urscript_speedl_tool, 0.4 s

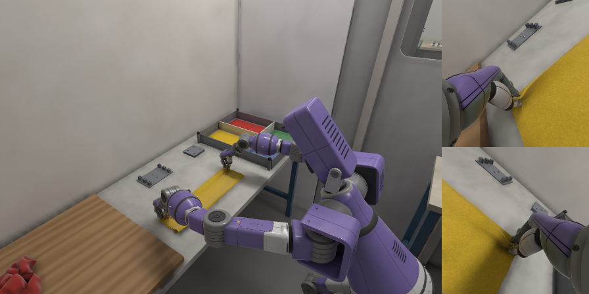R 11 931 1289, 0 100 0, -88 0 48, 0, tips 15 38 125, 23 51 126, 4 51 125, -13 47 121. L -278 931 920, 0 100 0, 69 0 -72, 0, tips 15 -37 125, 20 -51 126, 4 -52 127, -12 -47 121. Base. Camera 1760, -1 52 85, 100 2 0

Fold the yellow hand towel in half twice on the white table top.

speedl(in_tool([-0.001, 0.011, 0.004, 0.00, 0.00, 0.00]), a=5) # right
rq_move(255) # right
set_thumb([0.000, 0.000, 0.000]) # right
set_index([0.000, 0.000, 0.000]) # right
set_middle([0.000, 0.000, 0.000]) # right
set_ring([0.000, 0.000, 0.000]) # right
speedl(in_tool([-0.001, -0.002, 0.002, 0.00, 0.00, 0.00]), a=5) # left
rq_move(254) # left
set_thumb([0.000, 0.000, 0.000]) # left
set_index([0.000, 0.000, 0.000]) # left
set_middle([0.000, 0.000, 0.000]) # left
set_ring([0.000, 0.000, 0.000]) # left
set_base([0.000, 0.000, 0.000])
